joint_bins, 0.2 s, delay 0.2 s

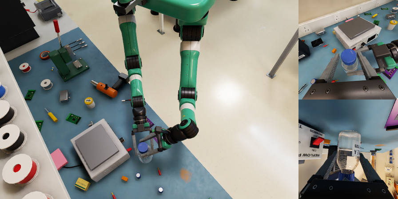R joints -42 46 44 -1 -25 1, 518 265 69, 68 60 -42, -66 75 0, 69. L joints 29 41 79 -127 98 -58, 520 266 134, 54 -61 -59, -75 -66 0, 59. Torso joints 257. Base. Camera 722 528 1020, -41 -37 -84, -57 82 -8

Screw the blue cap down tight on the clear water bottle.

128 128 128 128 128 128 190 105 112 159 72 114 181 136 128 128 128 128
